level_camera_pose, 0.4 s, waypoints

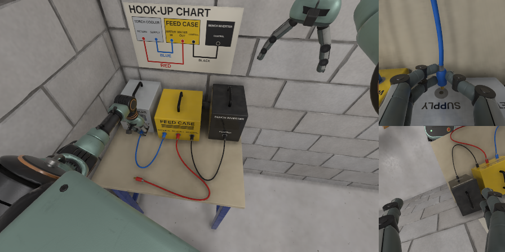R 268 231 425, 0 100 -1, -88 0 47, 126, tips 0 -75 146, 12 74 147, -12 74 147. L -260 721 564, 4 99 12, -97 1 23, 10, tips 0 14 145, 12 -13 146, -12 -13 147. Base. Camera 1603, 0 77 64, 100 0 0
R567558356500600499412500547126t500500500i500500500m500500500 L435680391504599512403501523010t500500500i500500500m500500500 B500500500

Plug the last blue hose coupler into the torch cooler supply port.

L435681392503599513403500523000t500481491i500516492m500518492
